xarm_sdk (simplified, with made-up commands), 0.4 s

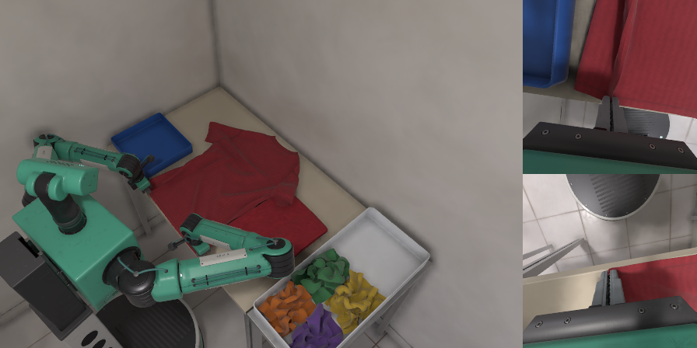R 351 -152 24, 0 0 -100, 18 98 0, 3. L 421 234 27, 18 -3 -98, -18 -98 0, 2. Base. Camera -99 -843 1543, 47 39 -79, 64 -77 0
right.set_servo_cartesian([350.6, -152.4, 23.7, 179.9, 0.2, 169.6])
right.set_gripper_position(21)
left.set_servo_cartesian([421.3, 234.0, 27.3, -179.9, -10.3, -10.2])
left.set_gripper_position(17)
base.move(0.0, 0.0, 0.0)

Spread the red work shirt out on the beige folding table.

right.set_servo_cartesian([349.3, -152.3, 23.1, 180.0, 0.1, 169.5])
right.set_gripper_position(23)
left.set_servo_cartesian([416.5, 234.3, 27.5, -180.3, -9.9, -10.1])
left.set_gripper_position(22)
base.move(-0.1, 0.1, 0.0)
